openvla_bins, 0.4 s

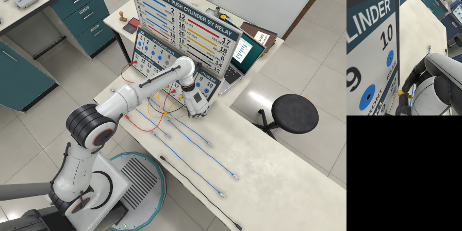R 115 -28 882, -12 34 93, 68 71 -16, 0, tips 24 52 155, 26 79 157, 10 63 89, -15 62 79, -31 59 72. Base. Camera 892, -5 -35 -93

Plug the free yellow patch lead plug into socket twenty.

130 125 129 128 128 128 0 129 132 126 129 125 126 128 128 128 128 128 128 128 128 128 128 128 128
